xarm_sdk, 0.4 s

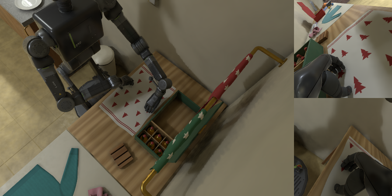R 266 99 775, 1 0 -100, 0 100 0, 49, tips 15 15 124, 21 79 125, 4 79 125, -12 80 122, -28 82 110. L 509 103 776, 0 0 -100, -1 100 0, 50, tips 15 -14 125, 21 -79 125, 4 -79 125, -13 -80 122, -28 -82 109. Base. Camera 778 -359 2052, -23 35 -91, 74 67 7
right.set_servo_cartesian([266.1, 98.8, 775.3, 179.9, 0.3, -179.8])
right.set_gripper_position(437)
right.move_thumb(15.2, 14.7, 124.3)
right.move_index(20.9, 79.2, 125.5)
right.move_middle(4.3, 78.9, 125.4)
right.move_ring(-12.1, 80.3, 121.5)
right.move_little(-27.8, 82.2, 109.6)
left.set_servo_cartesian([508.6, 103.3, 776.3, -180.0, 0.1, -179.5])
left.set_gripper_position(443)
left.move_thumb(15.2, -14.3, 124.7)
left.move_index(20.8, -79.2, 125.0)
left.move_middle(4.1, -79.4, 124.8)
left.move_ring(-12.6, -80.4, 121.9)
left.move_little(-27.6, -82.2, 109.4)
base.move(0.0, 0.0, 0.0)

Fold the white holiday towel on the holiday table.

right.set_servo_cartesian([265.6, 97.9, 771.9, 180.0, 0.3, -179.8])
right.set_gripper_position(441)
right.move_thumb(15.3, 14.4, 124.3)
right.move_index(20.9, 79.1, 125.7)
right.move_middle(4.3, 79.0, 125.5)
right.move_ring(-12.1, 80.5, 121.5)
right.move_little(-27.8, 82.1, 109.6)
left.set_servo_cartesian([508.3, 103.3, 771.8, -180.0, 0.1, -179.5])
left.move_thumb(15.3, -13.9, 124.7)
left.move_index(21.6, -79.5, 125.5)
left.move_middle(4.1, -79.5, 124.8)
left.move_ring(-12.6, -80.2, 121.9)
left.move_little(-27.5, -82.0, 109.4)
base.move(0.1, -0.2, 0.0)
